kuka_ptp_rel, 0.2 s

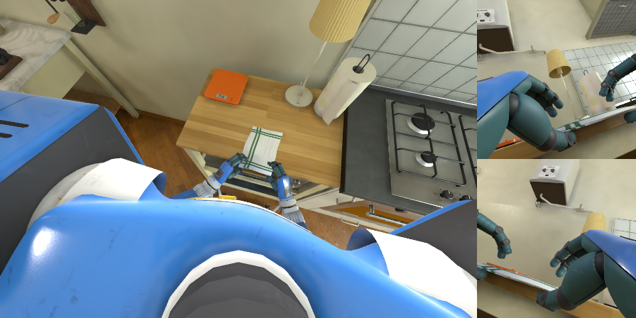R joints -27 16 -29 87 -7 48 27, 341 -57 14, 67 64 -37, 48 0 87, 39, tips 15 17 125, 21 75 126, 4 67 126. L joints -20 26 -43 87 17 50 10, 337 55 14, 67 -64 -37, -48 -1 -88, 38, tips 15 -18 125, 21 -74 125, 4 -69 125. Torso joints 804. Base. Head 15 69. Camera 105 15 668, 35 10 -93, 27 -96 0

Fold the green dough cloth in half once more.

R: PTP_REL {A1 0.06, A2 -0.01, A3 0.00, A4 -0.04, A5 0.02, A6 -0.05, A7 0.01}
R: GRIP(21.9)
R: SET_thumb({thumb_x 0.0, thumb_y 7.8, thumb_z 0.0})
R: SET_index({index_x 0.0, index_y -8.8, index_z 0.0})
R: SET_middle({middle_x 0.0, middle_y -2.7, middle_z -0.2})
L: PTP_REL {A1 0.05, A2 -0.01, A3 0.01, A4 -0.04, A5 0.02, A6 -0.03, A7 0.04}
L: GRIP(20.8)
L: SET_thumb({thumb_x 0.0, thumb_y -6.4, thumb_z 0.0})
L: SET_index({index_x 0.0, index_y 8.1, index_z 0.0})
L: SET_middle({middle_x 0.0, middle_y 0.6, middle_z -0.8})
